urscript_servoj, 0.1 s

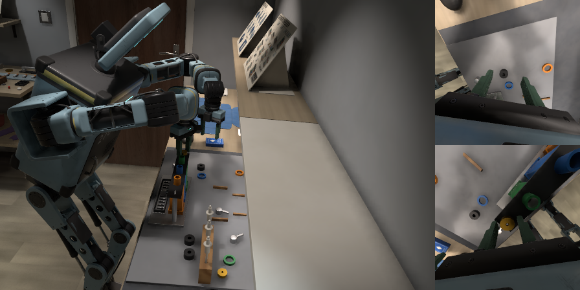R joints 131 -4 -105 98 -75 73 123, 363 97 155, 0 0 -100, -42 -91 0, 41. L joints 123 60 -99 120 94 -86 -45, 430 273 161, 0 0 -100, 97 -26 0, 60. Torso joints 429. Base. Camera 692 -1065 831, -15 87 -47, 97 21 8
servoj([2.2906, -0.0757, -1.8285, 1.7154, -1.3071, 1.2656, 2.1482]) # right
rq_move(160) # right
servoj([2.1531, 1.0385, -1.7333, 2.0900, 1.6326, -1.5072, -0.7895]) # left
rq_move(116) # left
set_torso([0.429])
set_base([0.000, 0.000, 0.0000])

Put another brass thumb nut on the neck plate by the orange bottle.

servoj([2.2999, -0.0724, -1.8177, 1.7156, -1.2969, 1.2755, 2.1421]) # right
rq_move(162) # right
set_base([0.000, 0.000, 0.0001])
